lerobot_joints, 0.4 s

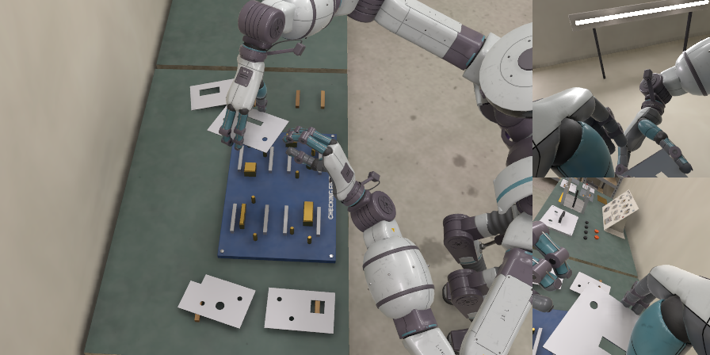R joints 144 23 -79 77 107 -75 -7, 810 66 1181, 0 -1 -100, 44 90 -1, 106, tips 21 -4 154, 30 122 155, 6 122 154. L joints 92 62 -56 137 -46 -47 108, 699 122 1177, 91 -40 0, -1 -2 -100, 42, tips 22 -27 153, 30 -89 154, 6 -90 154. Torso joints 281. Base. Camera 653 1089 2342, 7 -60 -80, -100 -7 -4
{"right_j1.pos": 144.3, "right_j2.pos": 23.5, "right_j3.pos": -78.8, "right_j4.pos": 76.5, "right_j5.pos": 106.7, "right_j6.pos": -75.0, "right_j7.pos": -6.6, "right_grip.pos": 89, "right_thumb_x.pos": 21.1, "right_thumb_y.pos": -4.1, "right_thumb_z.pos": 153.6, "right_index_x.pos": 29.8, "right_index_y.pos": 121.7, "right_index_z.pos": 155.3, "right_middle_x.pos": 6.0, "right_middle_y.pos": 122.1, "right_middle_z.pos": 154.5, "left_j1.pos": 92.2, "left_j2.pos": 61.8, "left_j3.pos": -55.6, "left_j4.pos": 137.0, "left_j5.pos": -45.8, "left_j6.pos": -47.4, "left_j7.pos": 108.1, "left_grip.pos": 35, "left_thumb_x.pos": 21.7, "left_thumb_y.pos": -27.1, "left_thumb_z.pos": 153.3, "left_index_x.pos": 29.7, "left_index_y.pos": -89.0, "left_index_z.pos": 154.1, "left_middle_x.pos": 6.0, "left_middle_y.pos": -89.7, "left_middle_z.pos": 154.2, "t1.pos": 281.0, "forward.pos": 0.0, "left.pos": 0.0, "turn_left.pos": 0.0}

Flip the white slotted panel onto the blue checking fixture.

{"right_j1.pos": 143.9, "right_j2.pos": 22.6, "right_j3.pos": -78.0, "right_j4.pos": 74.9, "right_j5.pos": 107.6, "right_j6.pos": -75.8, "right_j7.pos": -9.1, "right_grip.pos": 76, "right_thumb_x.pos": 21.2, "right_thumb_y.pos": 8.4, "right_thumb_z.pos": 155.2, "right_index_x.pos": 29.3, "right_index_y.pos": 113.0, "right_index_z.pos": 156.6, "right_middle_x.pos": 6.0, "right_middle_y.pos": 117.9, "right_middle_z.pos": 154.6, "left_j1.pos": 92.1, "left_j2.pos": 61.9, "left_j3.pos": -55.6, "left_j4.pos": 137.0, "left_j5.pos": -45.8, "left_j6.pos": -47.3, "left_j7.pos": 108.3, "left_grip.pos": 35, "left_thumb_x.pos": 21.7, "left_thumb_y.pos": -26.2, "left_thumb_z.pos": 153.2, "left_index_x.pos": 29.7, "left_index_y.pos": -89.0, "left_index_z.pos": 154.1, "left_middle_x.pos": 5.5, "left_middle_y.pos": -89.9, "left_middle_z.pos": 154.2, "t1.pos": 281.0, "forward.pos": 0.0, "left.pos": 0.1, "turn_left.pos": 0.0}
